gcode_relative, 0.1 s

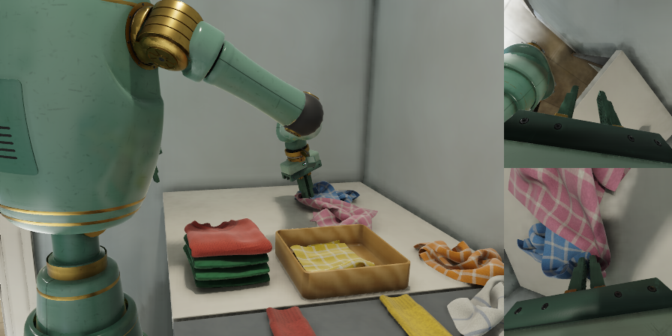R 561 -332 830, 25 -16 -95, -81 50 -30, 8. L 331 67 873, 31 -3 -95, 87 -38 30, 36. Base. Camera -657 -775 1222, 86 45 -24, 46 -89 1

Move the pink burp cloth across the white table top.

T1 G91 G1 X-1.3 Y2.5 Z0.6 A0.1 B0.4 C0.1 S42.1
